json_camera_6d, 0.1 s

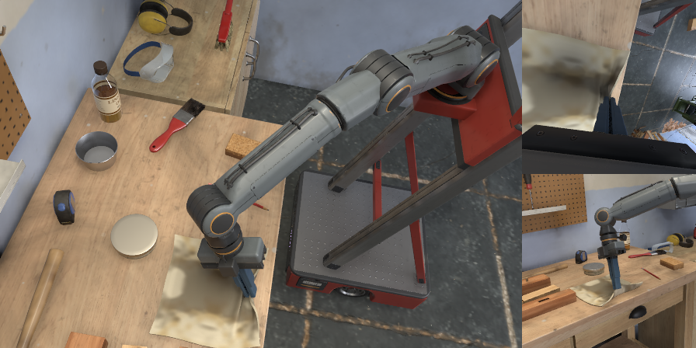R -25 259 1001, 23 70 67, 96 -5 -28, 3. Camera 1891, 13 -56 -82
{"arm": {"position": [-0.025, 0.259, 1.001], "rotation": [0.163, -0.708, 0.687, 0.958, -0.052, -0.281], "gripper": 0.003}}

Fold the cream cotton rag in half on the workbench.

{"arm": {"position": [-0.045, 0.252, 0.995], "rotation": [0.175, -0.693, 0.700, 0.947, -0.077, -0.313], "gripper": 0.003}}
